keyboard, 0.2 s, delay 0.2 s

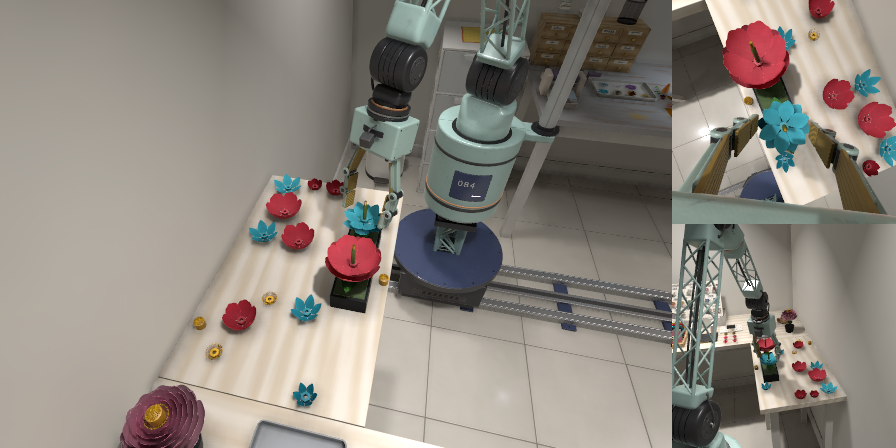R 71 641 703, -14 98 -15, -74 0 68, 100. Base. Camera 788, 0 70 71, 100 0 0

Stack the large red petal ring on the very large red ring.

> a3 r24 w2
